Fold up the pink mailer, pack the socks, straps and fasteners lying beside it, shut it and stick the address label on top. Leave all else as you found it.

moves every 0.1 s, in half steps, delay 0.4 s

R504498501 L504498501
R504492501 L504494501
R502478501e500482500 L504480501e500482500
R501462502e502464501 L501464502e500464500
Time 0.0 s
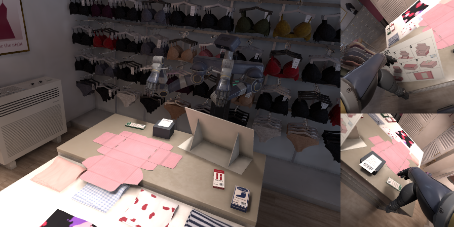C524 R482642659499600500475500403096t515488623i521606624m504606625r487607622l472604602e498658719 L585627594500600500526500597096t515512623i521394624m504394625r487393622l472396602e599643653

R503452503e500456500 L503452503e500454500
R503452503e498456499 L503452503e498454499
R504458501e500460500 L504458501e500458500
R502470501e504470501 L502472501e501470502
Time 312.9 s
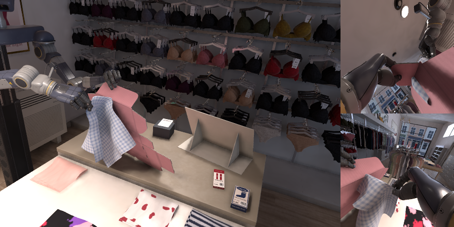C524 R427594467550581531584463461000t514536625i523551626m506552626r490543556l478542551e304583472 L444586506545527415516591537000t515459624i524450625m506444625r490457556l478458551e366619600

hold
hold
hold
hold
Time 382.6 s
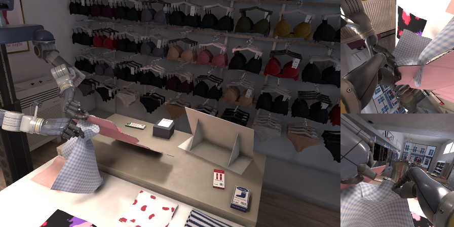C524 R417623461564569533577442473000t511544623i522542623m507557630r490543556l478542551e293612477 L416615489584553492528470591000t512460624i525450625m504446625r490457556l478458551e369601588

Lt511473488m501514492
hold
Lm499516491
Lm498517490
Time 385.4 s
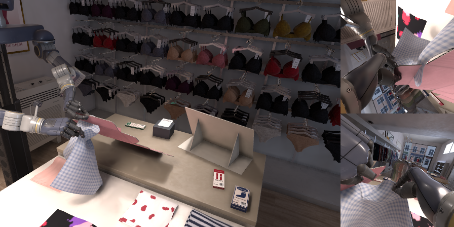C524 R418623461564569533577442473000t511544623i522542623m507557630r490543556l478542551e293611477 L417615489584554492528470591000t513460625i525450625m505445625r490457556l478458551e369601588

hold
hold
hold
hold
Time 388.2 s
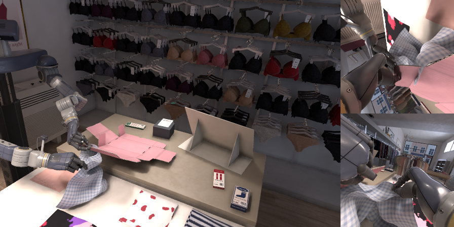C524 R418664462564569533577442473000t511544623i522542623m507557630r490543556l478542551e293651477 L416656489584554492528470591000t512460624i525451625m505444625r490457556l478458551e369641588

R498532501e504538499 L499536504e501540498
R497528503e503536497 L499530504e501538498
R498520501t505513495i499498499m499483491e503528497 L499522504e501528498
R498510501t505516493i499497498m498482490e504514499 L501512504e501516498
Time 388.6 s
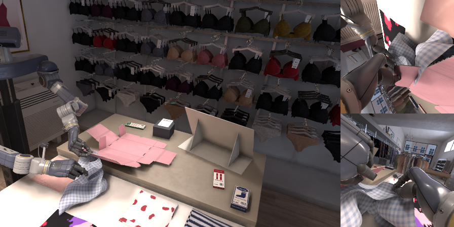C524 R418673462564569533577442473000t511544623i522542623m507557630r490543556l478542551e293660477 L416665489584554492528470591000t512459624i524451625m505444626r490457556l478458551e369650588

Rt506520491i498495497m497480489 Lt513474488i497508497m500519489
Rt506517493i498496498m498481490
Rt507520491i498496498m501480489
Rt506523489i498494497m498479488 Li498509496m499520488
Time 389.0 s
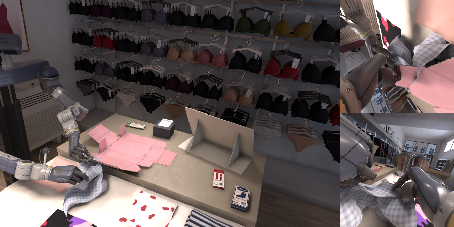C524 R418680461564569533577442473000t512544624i522542623m508557630r490543556l478542551e293667476 L416672489584554492528470591000t512459624i524450625m505443626r490457556l478458551e369657588

Rt506526487i498492496m497477487
Rt507527487i498491496
Li498507497
hold
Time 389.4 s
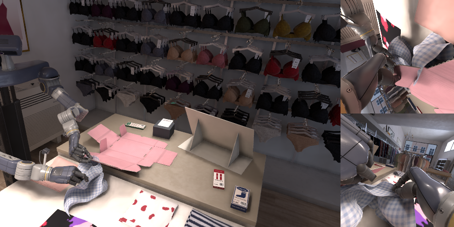C524 R418680462564569533577442473000t512544623i521541622m507557629r490543556l478542551e293668476 L416672489584554492528470591000t512459624i523450625m506443626r490457556l478458551e369658588

Ri498493496
hold
hold
Rt508525487 Li497506498
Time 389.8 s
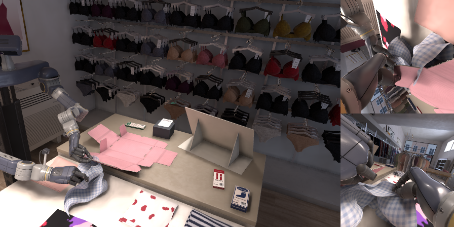C524 R418680462564569533577442473000t511545623i521540622m508557629r490543556l478542551e293668476 L416672489584554492528470591000t512459624i525451625m505443626r490457556l478458551e369658588

hold
hold
Li497508496
hold
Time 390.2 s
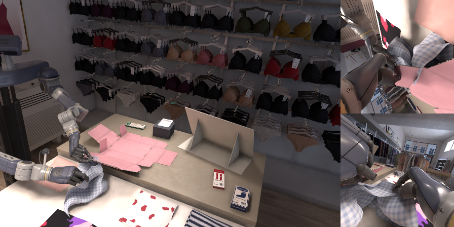C524 R418681462564569533577442473000t510546623i521540622m509558630r490543556l478542551e293668476 L416672489584554492528470591000t512459624i525451625m505443626r490457556l478458551e369658588

hold
hold
hold
hold
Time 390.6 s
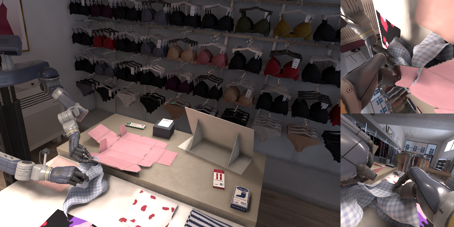C524 R418681462564569533577442473000t509547622i521540621m509559630r490543556l478542551e293668476 L416672489584554492528470591000t512459624i524451625m505443626r490457556l478458551e369658588

R496514499498502499500 L501514504498500499500
R497530495497502497500 L502526507
R498536493497502497500 L505532510498500499500
R498534493497504497500 L507530511
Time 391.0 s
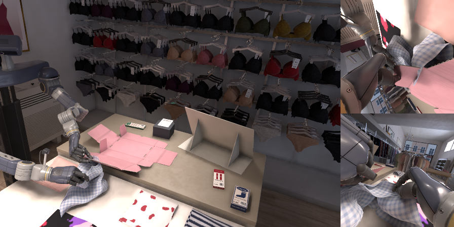C524 R418681462564569533577442473000t509548622i520539621m509559631r490543556l478542551e293668476 L416672489584554492528470591000t512459624i524450625m505443626r490457556l478458551e369658588

R495534494497504497500 L506530514500500500500
R495534494495502496500 L505524516498500501500
R497520497 L507516519488500505500
R498506499 L510506522481500509500
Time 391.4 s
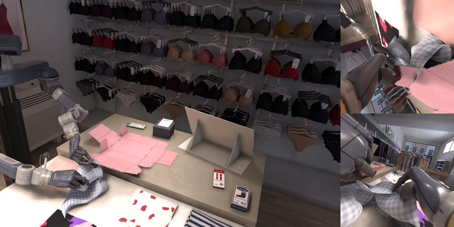C524 R418686461565569531576441473000t509548622i520539621m510559631r490543556l478542551e293671479 L416676489584553491529470591000t512459624i524450625m505443626r490457556l478458551e369660589

R498498499500502500500 L511500526476498509500
L511498526476498509500
R496498499 L509500524476498509500
L512500522476498509500
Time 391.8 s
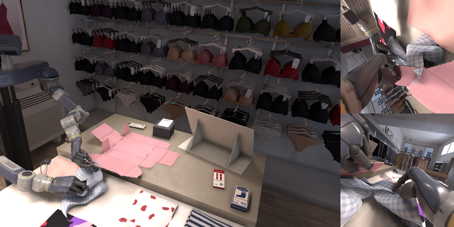C524 R417693460567568529574438473000t509548622i520539621m510559631r490543556l478542551e294675482 L417680491583554488530474592000t512459624i524450625m504443626r490457556l478458551e369664593

L512502522476498509500
L510504522474500511500
L508504523474500511500
L508504523476498509500
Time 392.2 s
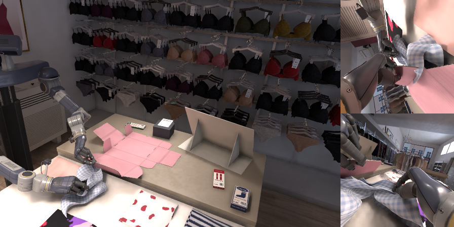C524 R418693460567568528574438473000t509548622i520539621m510559631r490543556l478542551e294675482 L418680495580557478532492595000t512459624i524450625m504443626r490457556l478458551e369671600

L508506523476498509500
L508508523474500509500
L508510523474500509500
L508510523476498511500
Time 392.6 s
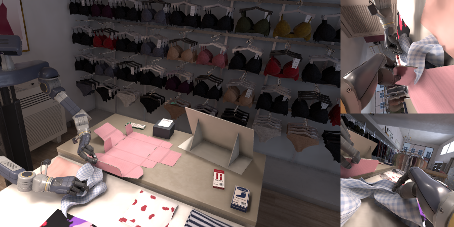C524 R417693459567568528574438473000t509548622i520539621m510559631r490543556l478542551e294675482 L420681498575557468532511594000t512459624i524450625m504443626r490457556l478458551e367678607

L508510523476498511500
L508510521477500508500
L504508514486500504500
L502504507495498503500
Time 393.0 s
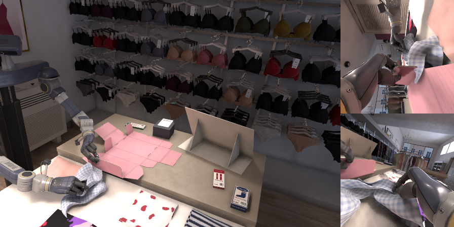C524 R417693459567568528574438473000t509548622i520539621m510559631r490543556l478542551e294675482 L421682502571556458530530590000t512459624i524450625m504443625r490457556l478458551e363684613

hold
hold
hold
hold
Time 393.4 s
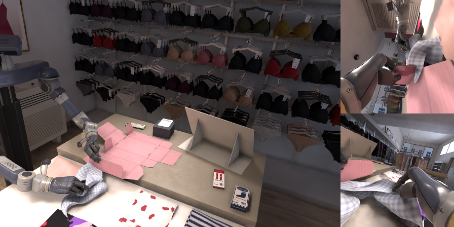C524 R417693459567568528574438473000t509548622i520539621m510559631r490543556l478542551e294675482 L423684505568553450528544585000t513459624i524449625m504443625r490457556l478458551e361687618

R491486508499500502500
R483476514
R481474515501500502500
R481476513e477490480
R479474513501500502500e475486480
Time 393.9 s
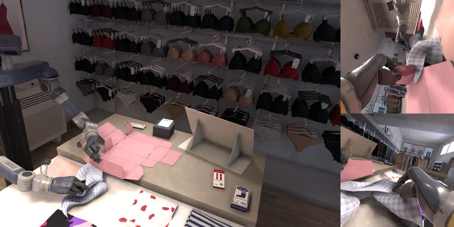C524 R417693459567568528574438473000t509548622i520539621m510559631r490543556l478542551e294675482 L423684505568553450528545585000t513459624i524449625m504443625r490457556l478458551e361687618

R477476514501500504500
R478476516
R480476517501500502500
R481476515501500502500
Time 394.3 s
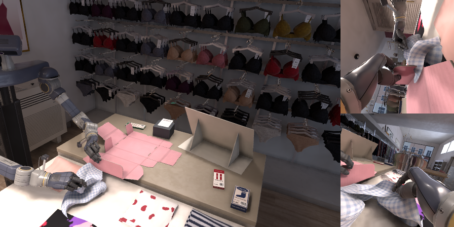C524 R414688462566569529575440472000t509548622i520539621m510559631r490543556l478542551e289674479 L423684505568553450528545585000t513459624i524449625m504443625r490457556l478458551e361687618

R479474513501500502500 Lt511475488
R479474514501500502500
R479474514
R485482508499500502500t509522489
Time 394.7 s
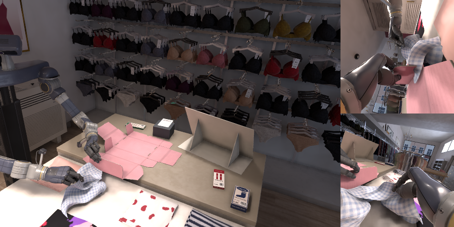C524 R410684465564571529576442472000t509548622i520539621m510559631r490543556l478542551e283672475 L423684505568553450528545585000t513459624i524449625m504443625r490457556l478458551e361687618

hold
hold
R498494499
hold
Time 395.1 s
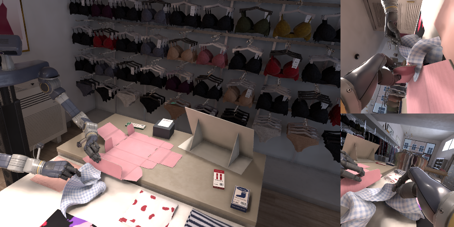C524 R406679468563572530577444471000t509549621i520539621m510560631r490543556l478542551e278669472 L422684505568553450528545585000t513459624i524449625m504444625r490457556l478458551e361687618

hold
hold
hold
hold
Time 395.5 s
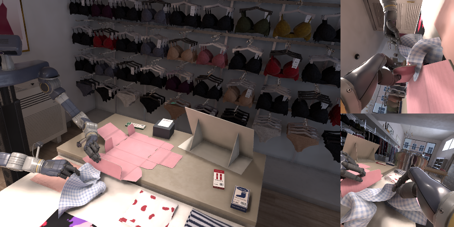C524 R405679469563572530578444471000t509549621i520539621m509560631r490543556l478542551e277669471 L422684505568553450528545585000t513459624i524449625m504444625r490457556l478458551e361687618

hold
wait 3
Lt510476489i497511496
hold
hold
